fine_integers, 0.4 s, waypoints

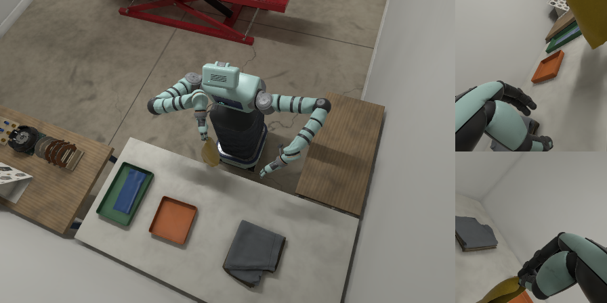R 452 27 413, 35 14 -93, 86 34 37, 0, tips 12 30 103, 17 34 102, 4 34 103. L 468 351 223, 20 -16 -97, -76 60 -26, 43, tips 12 -11 104, 18 -67 105, 4 -67 105. Base. Camera 856 421 1580, -30 -21 -93, -35 93 -10
45227,2650,41253,16305,23900,4684,0,1163,3029,10255,1719,3441,10244,390,3355,10293,46806,35068,22330,-13050,27084,-3518,4334,1248,-1136,10403,1807,-6727,10542,350,-6733,10529,0,0,0

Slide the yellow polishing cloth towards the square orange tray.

45480,3163,41162,16348,23876,4586,0,1689,5703,8889,1455,1784,9172,491,2730,9818,47000,35499,22092,-13169,27027,-3461,4337,1237,-1114,10402,1803,-6734,10539,354,-6740,10525,0,0,0
